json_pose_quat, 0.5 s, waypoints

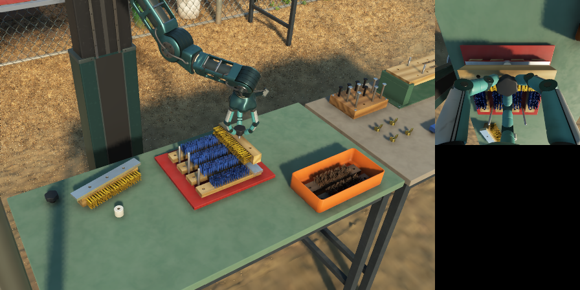R 468 222 139, 0 0 -100, 83 -56 0, 33, tips 0 -26 152, 21 12 152, -21 12 152. Base. Camera 1438 -613 1044, -63 48 -61, 58 81 4
{"arm": {"position": [0.468, 0.222, 0.139], "rotation": [0.000, 0.883, 0.469, -0.003], "gripper": 0.033, "thumb": [0.000, -0.026, 0.152], "index": [0.021, 0.012, 0.152], "middle": [-0.021, 0.012, 0.152]}, "base": [0.000, 0.000, 0.000]}

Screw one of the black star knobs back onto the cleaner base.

{"arm": {"position": [0.467, 0.223, 0.128], "rotation": [0.000, 0.884, 0.467, -0.002], "gripper": 0.018, "thumb": [0.000, -0.013, 0.147], "index": [0.004, 0.004, 0.144], "middle": [-0.004, 0.004, 0.143]}, "base": [0.000, 0.000, -0.001]}
